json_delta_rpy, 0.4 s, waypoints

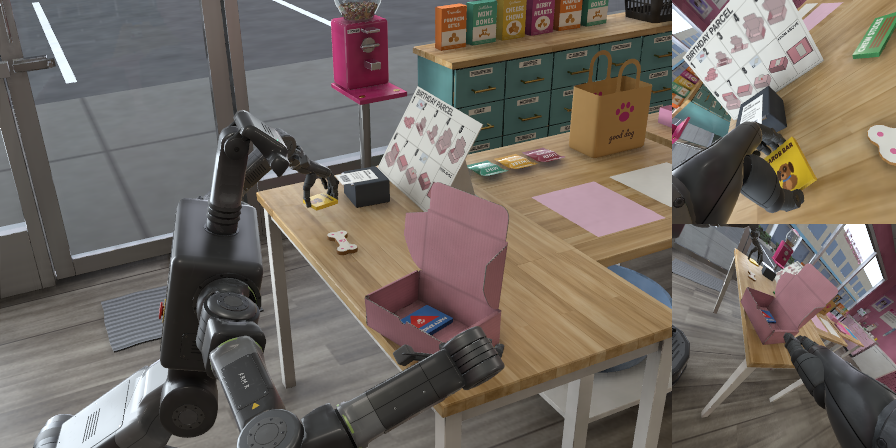R 466 -370 903, 6 16 -98, 34 92 18, 30, tips 55 104 74, 27 143 97, 5 153 102, -18 145 97, -40 123 85. L 341 645 818, 0 0 -100, -92 -39 0, 71, tips 16 -7 125, 21 -94 127, 4 -92 125, -13 -92 121, -28 -91 108. Base. Camera 152 -1347 1738, 10 89 -45, 99 -14 -5

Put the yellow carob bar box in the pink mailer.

{"right": {"position": {"x": -0.1, "y": -0.9, "z": -0.4}, "rotation": {"roll": 0.2, "pitch": 0.0, "yaw": 0.0}, "thumb": {"thumb_x": 0.0, "thumb_y": -0.5, "thumb_z": 0.8}, "index": {"index_x": 0.4, "index_y": -0.2, "index_z": 0.1}, "middle": {"middle_x": 0.1, "middle_y": 0.6, "middle_z": -0.7}, "ring": {"ring_x": -0.1, "ring_y": 0.1, "ring_z": -0.1}}, "left": {"position": {"x": -8.7, "y": -16.7, "z": 46.8}, "rotation": {"roll": 0.0, "pitch": 0.1, "yaw": -0.5}, "grip": 0.59, "thumb": {"thumb_x": -2.0, "thumb_y": -15.0, "thumb_z": -1.0}, "index": {"index_x": -0.3, "index_y": 1.3, "index_z": 0.6}, "middle": {"middle_x": 0.7, "middle_y": 10.7, "middle_z": -0.9}, "ring": {"ring_x": 0.1, "ring_y": 3.4, "ring_z": 0.1}, "little": {"little_x": -0.1, "little_y": -1.0, "little_z": -0.1}}, "base": {"forward": 0.1, "left": 0.0, "turn_left": 0.0}}
